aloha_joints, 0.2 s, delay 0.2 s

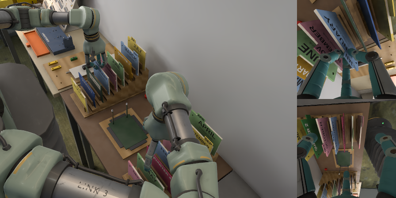R joints 80 57 -82 123 120 -111 -45, 417 -265 257, 3 1 -100, -83 55 -2, 138, tips 0 -77 146, 67 39 146, -67 39 146. L joints 51 45 -56 107 103 -120 90, 485 261 163, 9 0 -100, -100 2 -9, 1, tips 0 11 146, 4 -5 145, -7 -5 144. Torso joints 481. Base. Camera 137 -542 870, 43 53 -73, 81 -58 5
[0.897, 0.789, -0.982, 1.859, 1.798, -2.103, 1.576, 0.01, 0.000, 0.011, 0.146, 0.004, -0.005, 0.145, -0.007, -0.005, 0.144, 1.396, 0.996, -1.426, 2.144, 2.094, -1.945, -0.785, 0.97, 0.000, -0.077, 0.146, 0.067, 0.039, 0.146, -0.067, 0.039, 0.146, 0.481, 0.000, 0.000, 0.000]

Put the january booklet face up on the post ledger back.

[1.227, 0.743, -1.140, 1.923, 2.138, -2.236, 1.904, 0.18, 0.000, -0.014, 0.130, -0.023, 0.013, 0.120, 0.019, 0.011, 0.122, 1.265, 0.923, -1.304, 2.390, 1.734, -1.811, -0.931, 0.97, 0.000, -0.077, 0.146, 0.067, 0.038, 0.146, -0.067, 0.038, 0.146, 0.481, 0.000, 0.000, 0.000]
